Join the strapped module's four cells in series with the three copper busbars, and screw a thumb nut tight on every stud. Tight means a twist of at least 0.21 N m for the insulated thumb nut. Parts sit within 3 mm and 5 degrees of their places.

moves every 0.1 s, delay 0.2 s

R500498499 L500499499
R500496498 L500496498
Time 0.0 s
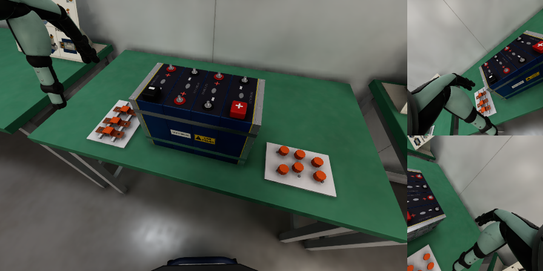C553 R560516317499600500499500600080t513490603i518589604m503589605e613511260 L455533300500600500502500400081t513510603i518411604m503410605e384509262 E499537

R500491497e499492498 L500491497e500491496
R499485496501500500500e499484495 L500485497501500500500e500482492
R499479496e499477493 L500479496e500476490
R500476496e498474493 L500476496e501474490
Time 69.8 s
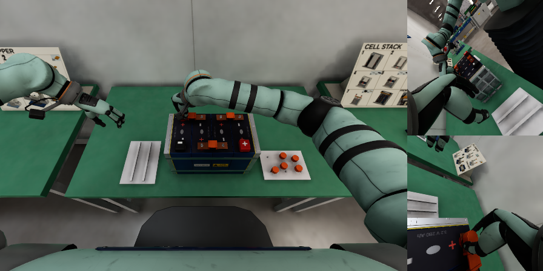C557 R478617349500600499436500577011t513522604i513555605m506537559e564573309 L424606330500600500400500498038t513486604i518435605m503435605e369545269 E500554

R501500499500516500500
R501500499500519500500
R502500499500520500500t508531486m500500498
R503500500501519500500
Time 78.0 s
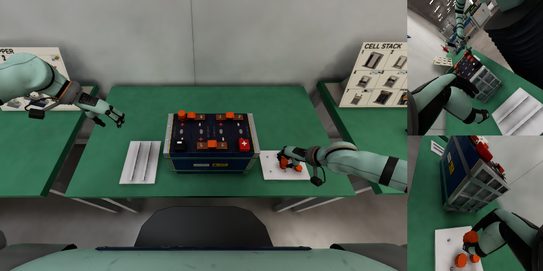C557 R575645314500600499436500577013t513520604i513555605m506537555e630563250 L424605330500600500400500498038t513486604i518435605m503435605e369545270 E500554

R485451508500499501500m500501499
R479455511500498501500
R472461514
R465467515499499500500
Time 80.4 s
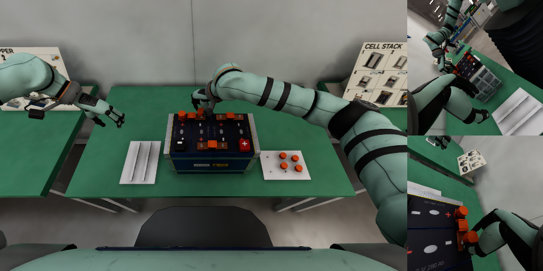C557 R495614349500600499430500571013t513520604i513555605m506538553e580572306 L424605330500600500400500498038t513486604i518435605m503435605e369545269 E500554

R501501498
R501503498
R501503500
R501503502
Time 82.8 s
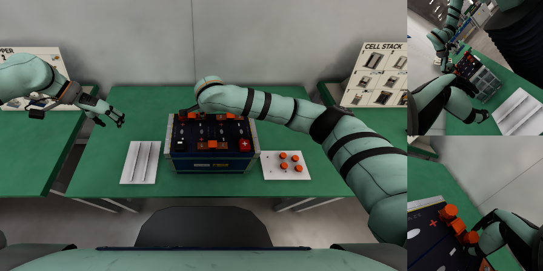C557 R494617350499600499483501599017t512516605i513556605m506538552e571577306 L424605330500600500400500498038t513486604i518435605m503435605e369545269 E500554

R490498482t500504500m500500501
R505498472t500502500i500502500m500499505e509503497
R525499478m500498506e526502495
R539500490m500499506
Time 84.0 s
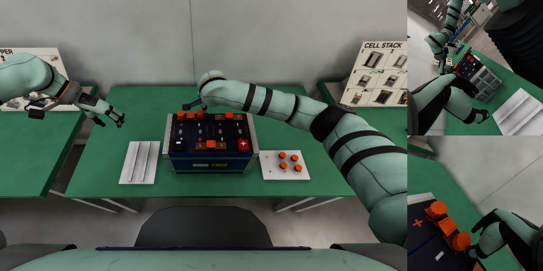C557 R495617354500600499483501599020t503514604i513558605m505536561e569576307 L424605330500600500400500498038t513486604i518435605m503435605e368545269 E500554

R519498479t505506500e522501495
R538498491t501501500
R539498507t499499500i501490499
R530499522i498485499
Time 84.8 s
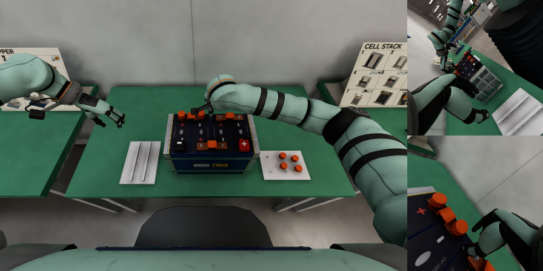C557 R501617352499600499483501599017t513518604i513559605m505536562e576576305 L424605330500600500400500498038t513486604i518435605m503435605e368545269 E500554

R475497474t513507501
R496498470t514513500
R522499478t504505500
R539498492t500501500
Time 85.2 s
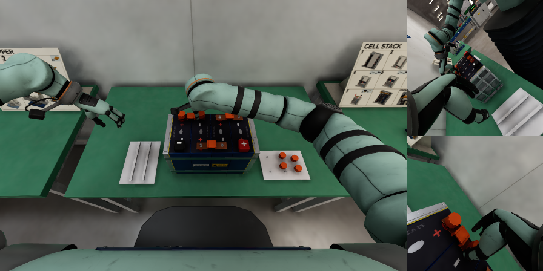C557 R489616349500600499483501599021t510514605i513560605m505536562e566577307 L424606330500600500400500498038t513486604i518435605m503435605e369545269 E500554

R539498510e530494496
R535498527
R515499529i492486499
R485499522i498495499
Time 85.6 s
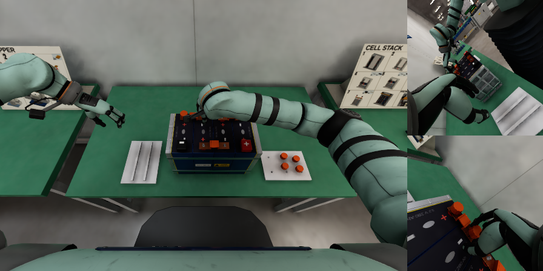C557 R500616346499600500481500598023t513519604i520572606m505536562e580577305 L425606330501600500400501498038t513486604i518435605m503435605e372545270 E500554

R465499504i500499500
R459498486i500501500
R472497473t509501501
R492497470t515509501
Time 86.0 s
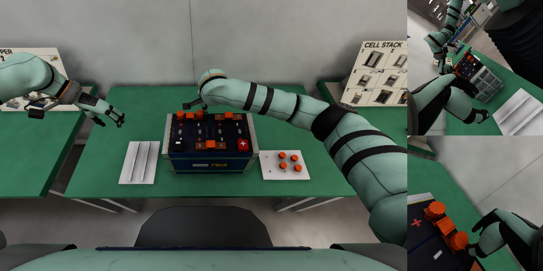C557 R495616354500600499483501599018t504517604i513560605m505536562e569575307 L424605330500600500400500498038t513486604i518435605m503435605e367545269 E500554

R519499479
R538499493t501501500
R538499512
R534500529i495494499
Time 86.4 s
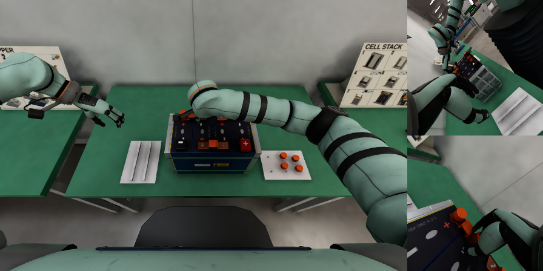C557 R494616344500600500483500599018t513518604i513561605m505536562e573578306 L425605330501600500400501498038t513486604i518435605m503435605e370545269 E500554

R510500528i496486499
R483499522i499496500e472493510
R463498506i499499500
R458499489
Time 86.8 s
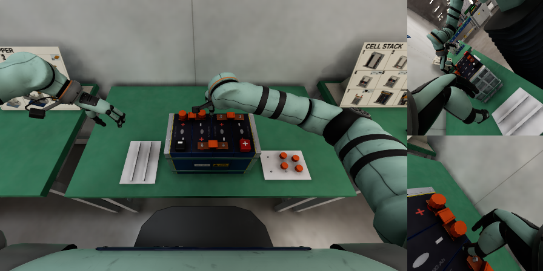C557 R502616353499600499483501599018t513518605i514561605m505536562e577576305 L425605330500600500400500498038t513486604i518435605m503435605e368545269 E500554

R471499473i500501500
R489498466t521507503
R516499476t514508500
R537498490t504503500
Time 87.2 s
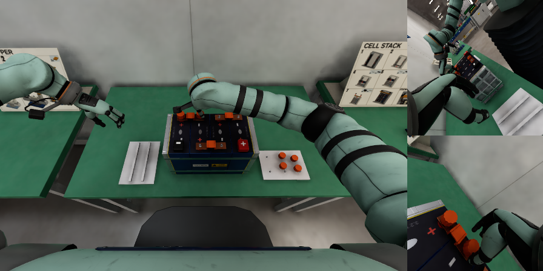C557 R490616350499600499483501598024t503511604i513560605m505536562e565577307 L424605330500600500400500498038t513486604i518435605m503435605e368545269 E500554

R539498509t501500500
R534499525t498499500i495491499
R508499525i497487499
R480500520i499497499
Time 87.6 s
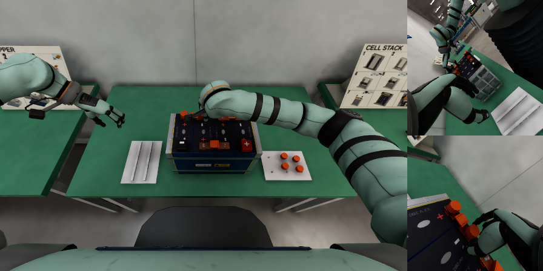C557 R502616347500600500482500598022t514519604i515570606m505536562e580578304 L425606330501600500400501498038t513486604i518435605m503435605e371545269 E500554

R461500506
R458499490i500501500e467499507
R471498474t511504501
R491497469t520513502
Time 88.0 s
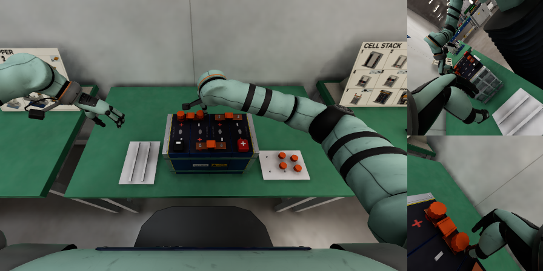C557 R495617355500600499483501599020t502515603i513559605m505536562e568577307 L424605330500600500400500498038t513486604i518435605m503435605e368545269 E500554

R520498479t507507500
R539498492t501502500
R539498508t499499500i501491499
R529498521i499486499
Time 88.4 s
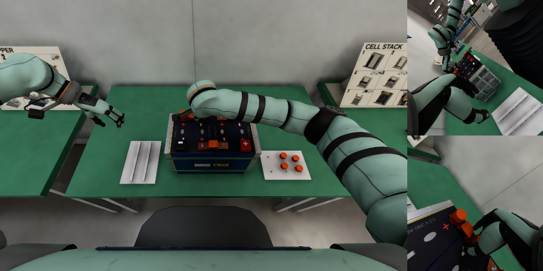C557 R493616345500600500483500599020t514519604i512568606m505536562e572578306 L425606330501600500400501498038t513486604i518435605m503435605e370545269 E500554

R502498524t499499500i500491499
R477500522i499499500
R463500506
R462499488i500502500
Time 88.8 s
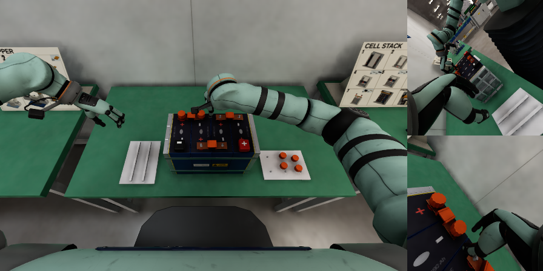C557 R501616353499600499483501599017t513518604i513559605m505536562e576577305 L424605330500600500400500498038t513486604i518435605m503435605e368545269 E500554

R473498473t512505501i500501500
R491497468t522513502e501504498
R519499478t509507500
R538499492t502501500
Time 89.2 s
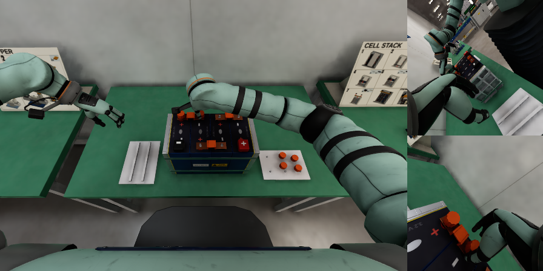C557 R489616350499600499483501598022t507513604i513560605m505536562e565578307 L424605330500600500400500498038t513486604i518435605m503435605e368545269 E500554

R537499508i501491499
R530500520i498485499
R516499515i500490499
Ri500498500
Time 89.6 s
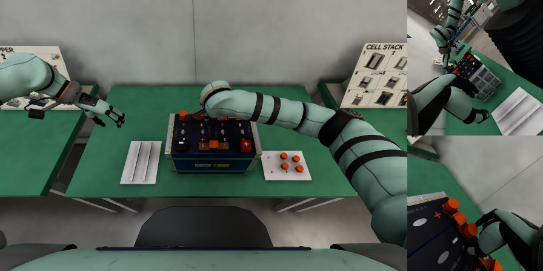C557 R501617346499600500483500599020t514519604i513567606m505536562e579578304 L425605330501600499400501498038t513486604i518435605m503435605e370545269 E500554

Ri500501500
Rt499500500
hold
Ri500501500
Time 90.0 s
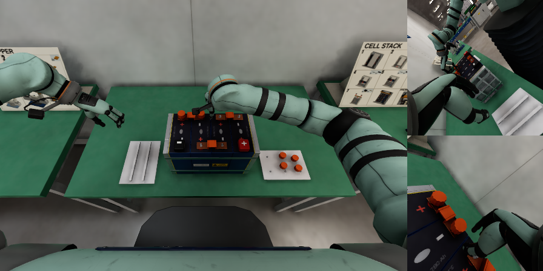C557 R504617351499600499483501599017t513518604i513559605m505536562e579577304 L424605330500600500400500498038t513486604i518435605m503435605e369545269 E500554

hold
R503498498
hold
hold
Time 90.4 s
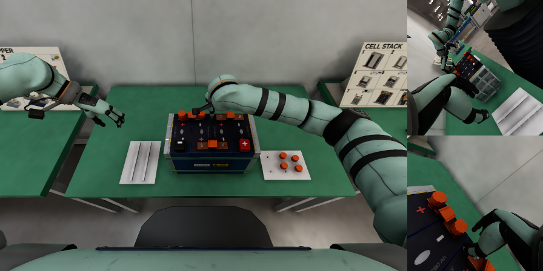C557 R504617351499600499483500599017t513518604i513560605m505536562e579577304 L424605330500600500400500498038t513486604i518435605m503435605e369545269 E500554

R500499499
hold
R494498504
R482497513
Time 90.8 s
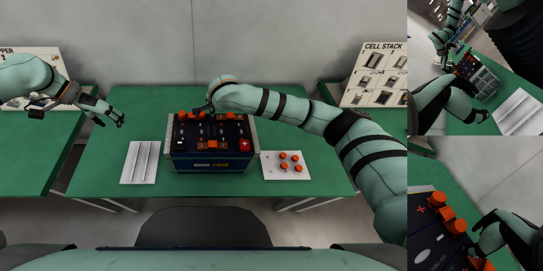C557 R504617351500600499483500599017t513518604i513561605m505536562e579577304 L424605330500600500400500498038t513486604i518435605m503435605e369545269 E500554

R471497511
R464498496
R469498480t508504501
R483498470t519510502
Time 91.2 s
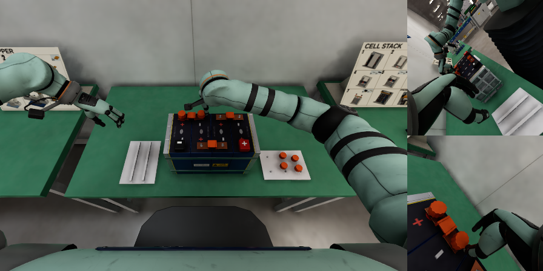C557 R497617355500600499483501599021t505514604i513561605m505536562e571576307 L424605330500600500400500498038t513486604i518435605m503435605e369545269 E500554

R507499474t512510500e514504496
R530499484t503503500e532500494
R539499498t499500500i500493500
R537498515i499490499
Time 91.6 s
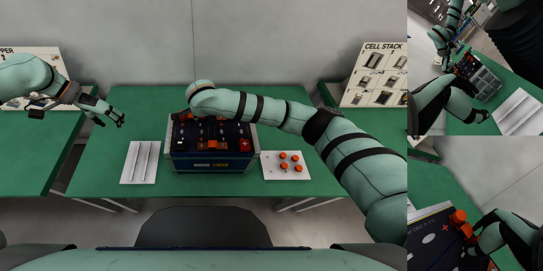C557 R492616345500600500483500599020t514519604i512567606m505536562e570578306 L424605330501600500400501498038t513486604i518435605m503435605e370545269 E500554

R520498523t498499500i498483499
R492499525t499499500i500494499
R469499514i500499500
R458497496i500502500
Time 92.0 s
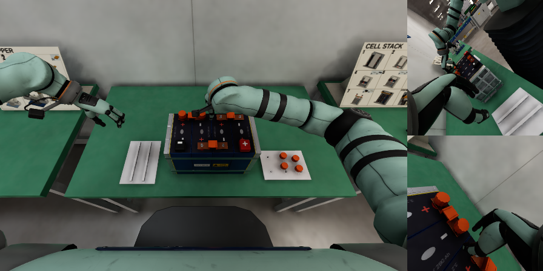C557 R503616350499600499483500599017t513519604i513560605m505536562e579577304 L424605330500600500400500498038t513486604i518435605m503435605e368545269 E500554

R466496480
R483496470t515509501
R508498473t508507500
R531499485t502502500
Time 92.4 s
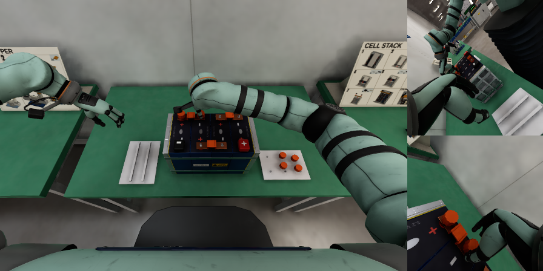C557 R490616350500600499483501599023t507513604i513560605m505536562e566577307 L424605330500600500400500498038t513486604i518435605m503435605e368545269 E500554

R539499502
R537500521t499499500i497498500
R527500532i492495500
R501499527i495489499e483491508
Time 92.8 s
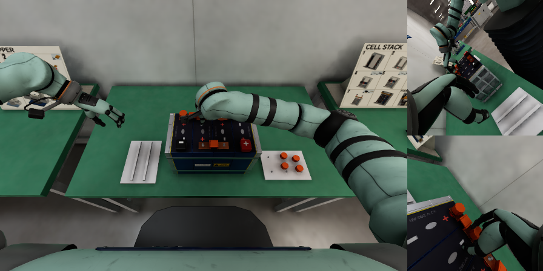C557 R497616344498600499481500598019t514519604i521565606m505536562e577579305 L425605330501600500400501498038t513486604i518435605m503435605e371545270 E500554

R476498514i499497500
R460497495
R465497479
R482496468t512504502
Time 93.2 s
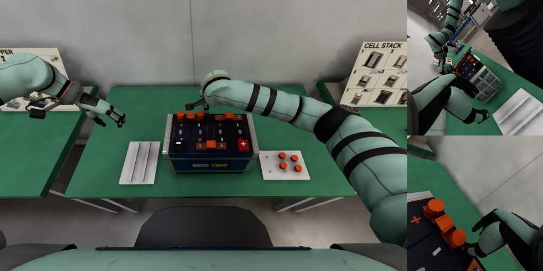C557 R497617354499600499483501599018t512518604i513560605m505536562e570576306 L424605330500600500400500498038t513486604i518435605m503435605e367545269 E500554

R508498473t512508501
R533500486t503503500
R541500503
R541501522t499499500i497496499
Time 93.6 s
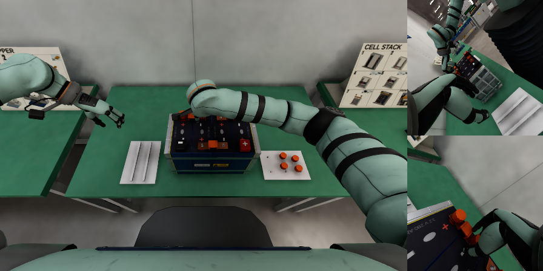C557 R493616345500600500483500599018t512518605i513561606m505536562e571579306 L425606330501600500400501498038t513486604i518435605m503435605e370545269 E500554

R530501533t499499500
R502499528i494491498
R473498514i498498500
R456499494i499500500
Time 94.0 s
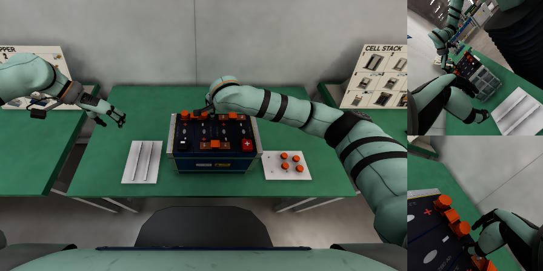C557 R505616351499600499482501598018t513518605i514562606m505536562e582578304 L426606330500600500400500498038t513486604i518435605m503435605e371545270 E500554

R462499477e475502504
R479498466t512501502
R500498468t522500504
R527500482t512502501
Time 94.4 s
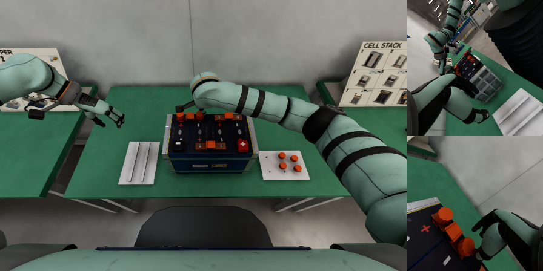C557 R492617351500600499483501599016t490519600i513561605m505536562e566577306 L424605329500600499400500498038t513486604i518435605m503435605e367545268 E500554

R537501500500496500500t505500500i501492499
R535501522500489499500t501500500i499488499
R522501530500486499500t499500500i494484499
R491498521500483501500i498490499
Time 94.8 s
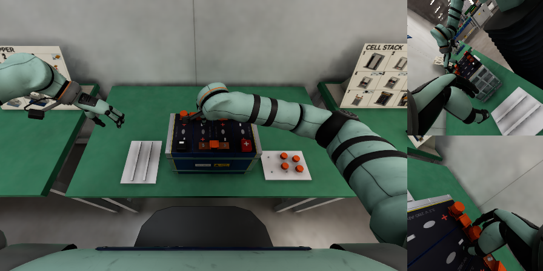C557 R499617344499600500479500598023t513518605i519572606m505536562e579579304 L425606330501600500400501498038t513486604i518435605m503435605e371545269 E500554

R473498505500482500500i499499500
R473498487500482500500i499503500
R486498482500482500500
R501498489500482501500t508503500
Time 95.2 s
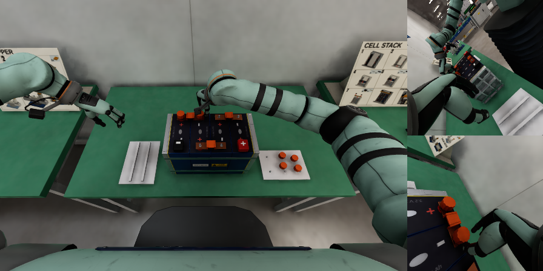C557 R497617353499600499459500591016t513518605i513557605m505536562e575576305 L424605330500600500400500498038t513486604i518435605m503435605e367545269 E500554

R509498497500486501500t506504500
R508499500500493500500t502502500
hold
Rt499500500
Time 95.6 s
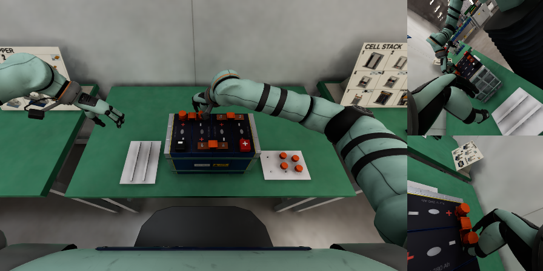C557 R496617349500600499435500576018t513518605i512561605m505536562e581575305 L424605330500600500400500498038t513486604i518435605m503435605e369545269 E500554

Rt499499500
hold
hold
R500498498
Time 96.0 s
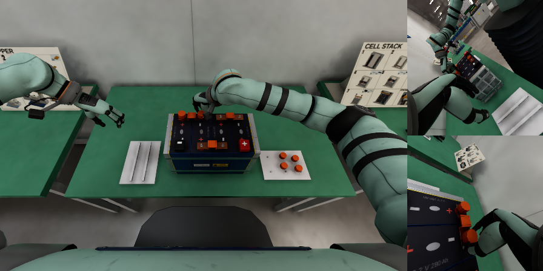C557 R496617349500600499433501575017t513519605i513561605m505536562e580575304 L424605330500600500400500498038t513486604i518435605m503435605e369545269 E500554

hold
hold
hold
R501499500t500506500i500495500
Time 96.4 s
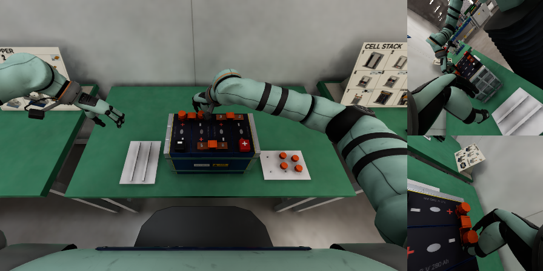C557 R496617349500600499433501575018t513518605i513561605m505536562e580575305 L424605330500600500400500498038t513486604i518435605m503435605e369545269 E500554

R501499501
R501500501i500495500
R501500500500501501500t499500500i500494500
R501500499500502501500t500508498i501494499
R501499499500503500500t501521494i503483494m500500498
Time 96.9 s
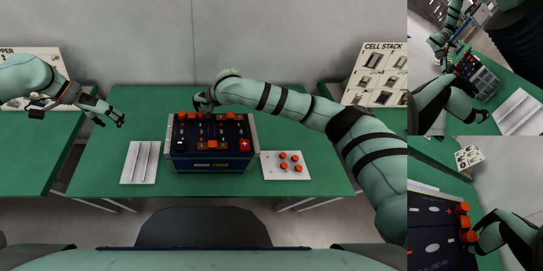C557 R496617350500600499433501575014t513520605i513557606m505536562e580575305 L424605330500600500400500498038t513486604i518435605m503435605e369545269 E500554

R501499499500504500500t503532487i505472487m500500497
R501499499501505500500t504534485i505470485
R501498499501509500500t504535485i505470485m500500497
R500498499500514500500
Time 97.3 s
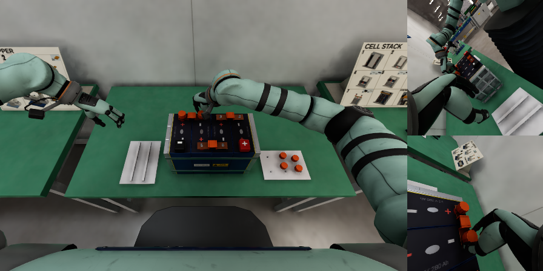C557 R496617350500600499437500578012t513521605i513555605m505536561e580576305 L424605330500600500400500498038t513486604i518435605m503435605e369545269 E500554

R501498499500518500500m500500497
R501498500500520500500t508534485
R501498500500519500500
R502497499501518500500t512534485m500500497
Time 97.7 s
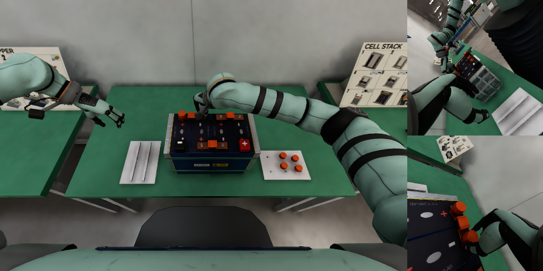C557 R496617350500600499453500588011t509522604i514555605m505536558e577577305 L424605330500600500400500498038t513486604i518435605m503435605e369545269 E500554

R501498499501517500500
R501498500500515500500e488499503
R502498499500511499500t517534485m500501499
R502498499500507499500
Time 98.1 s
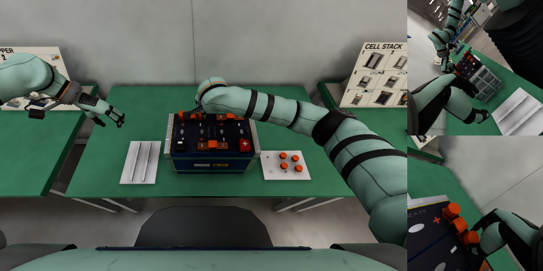C557 R495617349499600500479500598010t504522604i515554605m505536555e573578305 L424605330500600500400500498038t513486604i518435605m503435605e369545269 E500554

R501498499500499501500t520534485m500501499
R501498499500496501500
R502498499500499500500t521535484i504472486
hold
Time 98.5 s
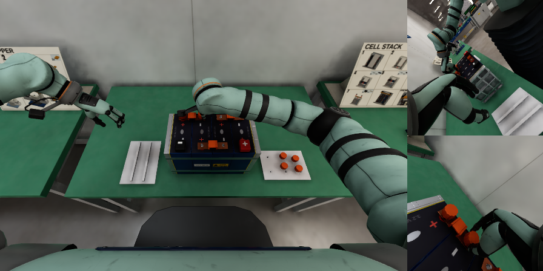C557 R495618349499600500486500599010t503522604i515554605m505537553e571578306 L425605330500600500400500498038t513486604i518435605m503435605e369545269 E500554

hold
Rt514527491i502479492
R502497498t505508499i501494498
R502496498t500499500i501500500
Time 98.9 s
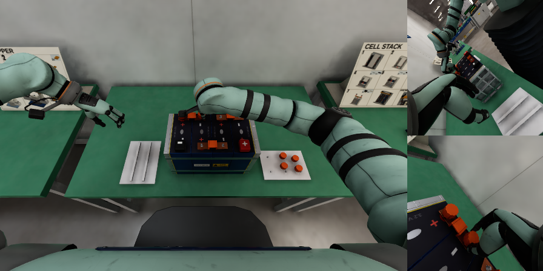C557 R495617350499600500485500599011t504522604i514554605m505537553e572578306 L424605330500600500400500498038t513486604i518435605m503435605e369545269 E500554

R503495498i501501500
R506485498500499500500t501498500i501501500
R512476497500497500500t501498500i501501500
R526478492500494500500t502493500i500504500m500500502
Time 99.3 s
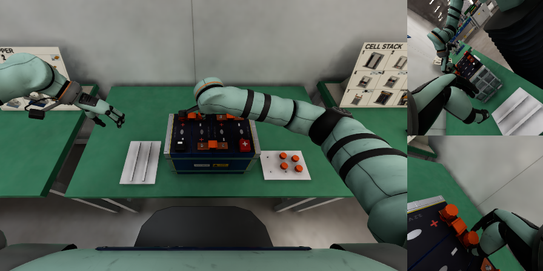C557 R495617349499600500485500599014t503520604i514557605m505537553e572578305 L424605330500600500400500498038t513486604i518435605m503435605e369545269 E500554

R542484489500491500500t505491500i499510500m500500505
R550490490500489500500t506493500i498508500
R554496490500489500500t506497500i499504500m500500505
R554499489499489500500m500500505
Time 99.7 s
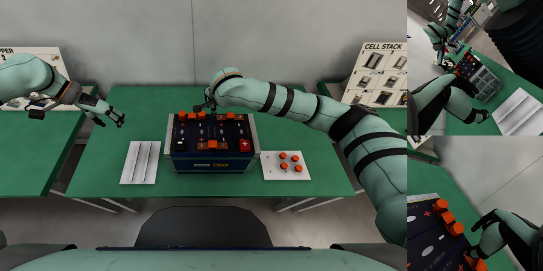C557 R506609347499600500476500597022t506515604i514562606m505537555e584574304 L424605330500600500400500498038t513486604i518435605m503435605e369545269 E500554

R553500489499489499500t502501500m500499504
R552500490499489499500
R551500490499489500500
R552500490500488500500
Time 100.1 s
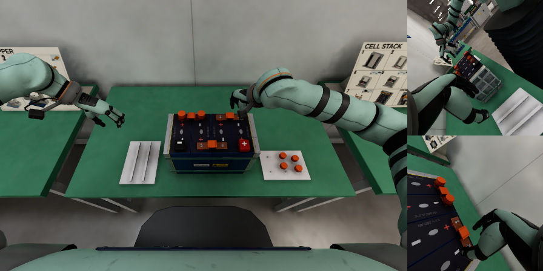C557 R529608343499600500460500592027t512512604i513566606m505537561e606570291 L424605330500600500400500498038t513486604i518435605m503435605e369545269 E500554

R553501490500488500500
R552506491499489500500
R550511491499490500500
R548518491500493499500
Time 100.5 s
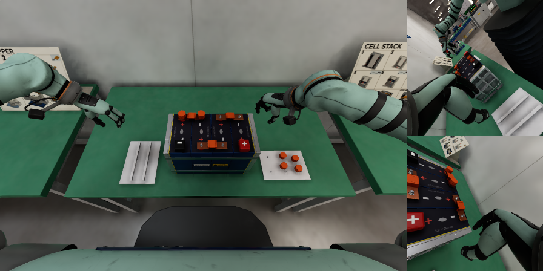C557 R552608339500600500445500583026t512513604i513566606m505536562e622562273 L424605330500600500400500498038t513486604i518435605m503435605e369545269 E500554

R545523491
R541531491
R536538490500500500500
R529544491
